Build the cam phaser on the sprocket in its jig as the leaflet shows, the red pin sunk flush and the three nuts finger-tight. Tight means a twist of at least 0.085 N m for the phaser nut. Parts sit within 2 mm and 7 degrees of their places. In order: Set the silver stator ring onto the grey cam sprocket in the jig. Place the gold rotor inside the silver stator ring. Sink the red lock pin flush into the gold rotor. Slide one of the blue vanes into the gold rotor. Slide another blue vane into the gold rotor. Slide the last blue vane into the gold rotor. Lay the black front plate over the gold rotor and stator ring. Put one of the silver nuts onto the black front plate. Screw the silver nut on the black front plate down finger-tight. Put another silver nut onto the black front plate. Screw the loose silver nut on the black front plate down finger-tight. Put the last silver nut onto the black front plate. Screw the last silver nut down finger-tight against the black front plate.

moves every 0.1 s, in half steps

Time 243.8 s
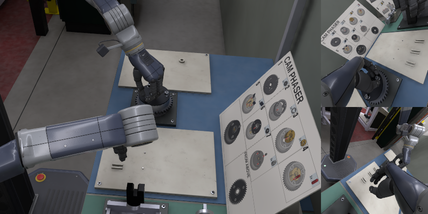C543 R486673391501600500471500596010t515535625i523559625m506560625r490540566l479539560e427621336 L499682455500600499413501549013t515467625i523439625m506439625r490460566l478461560e452648542

L497500500502390501500
L499502502503390500500t500495500i500504500m500504500e521528391
L497504503503390500500
L496504502502404501500t500494500m500505500e529498406
L493508502502446501500t500499499i500504500m500505500
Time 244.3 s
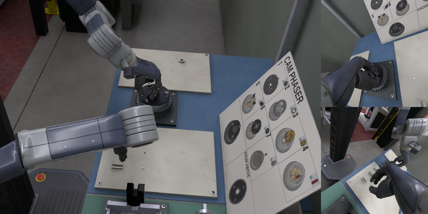C543 R486673391501600500471500596010t515535625i523559625m506560625r490540566l479539560e428621335 L500682455501600499412500452005t515463625i523443625m506443625r490460566l478461560e456655515

L496510502i500504500m500505500
L497510503t500501500i500504500m500499500
L497506503502514501500t501491498i500501499m500502498
L497504503502556501500t502482495i499504498m500505497r500499498l501499498
L497502503502594501500t503475490i498508496m499509496r500500497e472502587
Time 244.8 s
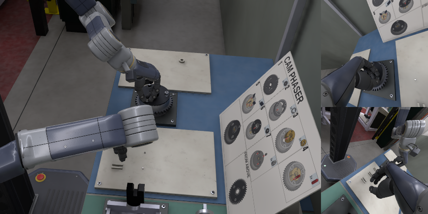C543 R486673391501600500471500596010t515535625i523559625m506560625r490540566l479539560e428621336 L499684455501600500407500463003t515463624i524445625m506445624r490460565l479461559e454656518

L497500503500608500500l501499497e476488604
L500500503501610498500i498510496r500500497
L500500503501610498500t498479491r500500497l500500498e502450600
L502500501500610500500t498480491i497510496m501505497r500500497l500500498
L502500501500602500500
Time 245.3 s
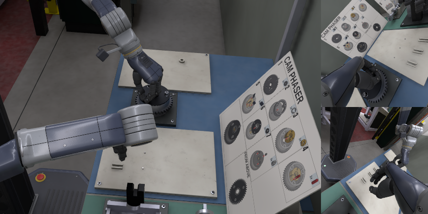C543 R486673392501600500471500596010t515535625i523559625m506560625r490540566l479539560e428621336 L499684456500600500420500561000t523457623i524445625m505453621r490460561l479460556e453645545

L500500500500594500500t495482492r500500497l500499498
L497500500500590500500
L496500502500586500500t492492496l500499498
L497500503500584500500m500498502r500499498l500499498
L497500503500588500500
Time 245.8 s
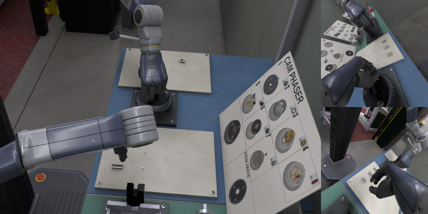C543 R486673391501600500471500596010t515535625i523559625m506560625r490540566l479539560e427621335 L500684456501600500493500600000t526447619i523442625m505459618r490460558l478459553e466627551

L499498502500590500500t492493497i499512496l500499498
L500498500500562500500r499499499
Lr499498499
L499500502500504500500i498515495
L499500502
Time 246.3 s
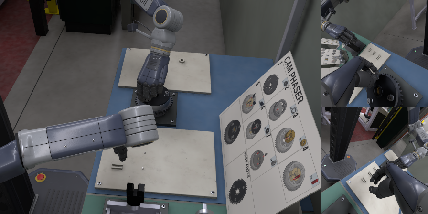C543 R486673391501600500471500596010t515535625i523559625m506560625r490540566l479539560e427621335 L500684456501600500536500593000t525447619i524440626m505459618r490458556l478458551e472626544

Lt494493497r500499500
Lt493498499i497512495m501493503r500500501l500501501
Lt491509503i498506497m501487505r500503503l501502504
Lt490519505i499500499m501481507r500502506l500501505
Lt489521506i500499499m501480508r500502508l501502507
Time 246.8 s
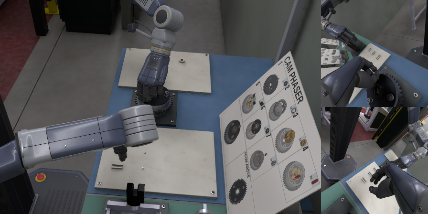C543 R486673391501600500471500596010t515535625i523559625m506560625r490540566l479539560e427621335 L500684456501600500536500593000t525450619i524439626m505456618r490460560l478460555e472626544

Lt487525507m501476509
Lt487519504i500499500m501476509r500500504
Lt494510501m501476508l500500501
L496500502t496508501m501489503l500500501
L500486506m500504499
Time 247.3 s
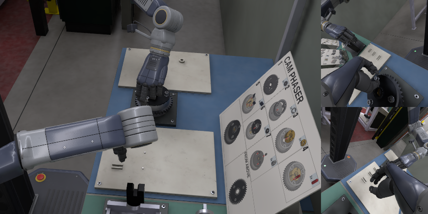C543 R485673391501600500471500596010t515535625i523559625m506560625r490540566l479539560e427621335 L499683455500600500536500593020t513468624i524439626m507429627r490460566l478461559e472626544

L502470507m500509498
L500460518500504500500m500509498e504476514
L497456534500506500500t501499500
L494462559500508500500t503496500
L492472578500510500500t503495500
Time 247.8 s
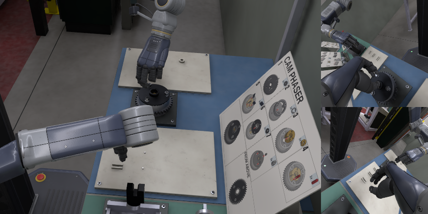C543 R486673391501600500471500596010t515535625i523559625m506560625r490540566l479539560e427621335 L499673465501600500541500591017t514470625i524439626m507439625r490460566l478461560e470621550

L494478588500512500500e469486547
L496480590500514500500e470482543
L496482584502512501500e471486536
L496484574502510501500e474488530
L496486565502510501500e478488526
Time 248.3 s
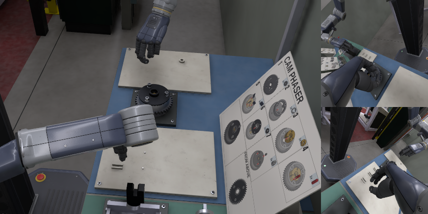C543 R486673391501600500471500596010t515535625i523559625m506560625r490540566l479539560e427621335 L498668488501600500550500586014t515468625i524439626m507439625r490460566l478461560e461618562

L497486558502508501500e482488521
L496488550500506500500e481492518
L496490544500504500500e485492514
L497492534502504501500
L498494527
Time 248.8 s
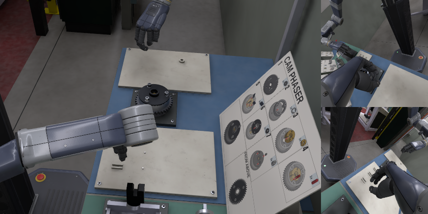C543 R486673392501600500471500596010t515535625i523559625m506560625r490540566l479539560e427621335 L497666500500600500555500584014t515468625i524439626m507439625r490460566l478461560e455615567

L497496516
L498498506500500500500
hold
hold
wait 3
L497500497
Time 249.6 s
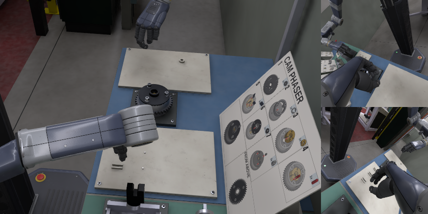C543 R486673391501600500471500596010t515535625i523559625m506560625r490540566l479539560e427621335 L497666501500600500555500584014t515468625i524439626m507439625r490460566l478461560e454615567

hold
hold
hold
hold
hold
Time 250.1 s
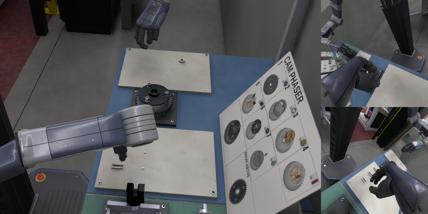C543 R486673391501600500471500596010t515535625i523559625m506560625r490540566l479539560e427621335 L497666501500600500555500584014t515468625i524439626m507439625r490460566l478461560e454615567

hold
hold
hold
hold
hold
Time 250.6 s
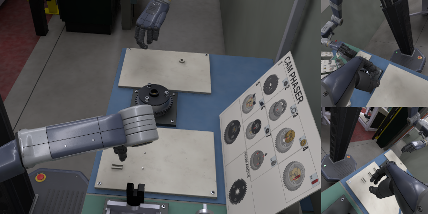C543 R486673391501600500471500596010t515535625i523559625m506560625r490540566l479539560e427621335 L497666501500600500555500584014t515468625i524439626m507439625r490460566l478461560e454615567

done
